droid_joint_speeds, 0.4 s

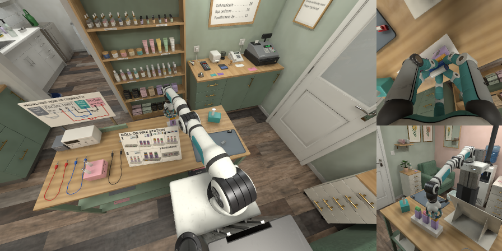R joints -10 90 15 1 82 7, 771 127 171, -13 -1 -99, 99 5 -13, 17, tips 0 -18 143, 25 -8 147, 9 13 143, -9 13 143, -25 -8 147. Torso joints 925. Base. Head -14 53. Camera 16 169 1003, 59 -15 -80, -25 -97 0

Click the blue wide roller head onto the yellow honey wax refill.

[0.00, -0.01, 0.04, 0.00, -0.03, 0.00, 0.99, 0.000, 0.000, 0.000, 0.000, 0.000, 0.000, 0.000, 0.000, 0.000, 0.000, 0.000, 0.000, 0.000, 0.000, 0.000, 0.000, 0.000, 0.000, 0.000, 0.00, 0.00]
